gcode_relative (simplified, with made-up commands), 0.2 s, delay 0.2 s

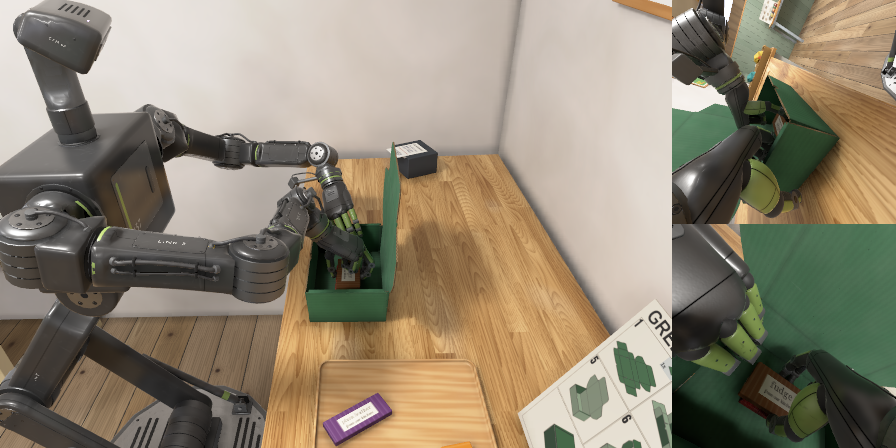R 484 109 832, 0 0 -100, 100 -1 0, 51, tips 15 14 124, 24 80 125, 7 80 125, -10 42 56, -22 42 51. L 484 234 846, 43 -15 -89, 8 99 -13, 50, tips 15 -15 125, 21 -79 125, 4 -79 126, -13 -80 122, -27 -81 110. Base. Camera 509 -769 1543, -5 84 -55, 100 3 -5

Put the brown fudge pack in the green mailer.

T1 G91 G1 X-0.7 Y-1.4 Z0.3 A0.0 B0.0 C0.0 S35.8
T2 G91 G1 X0.0 Y0.0 Z0.0 A0.0 B0.0 C0.0 S49.9
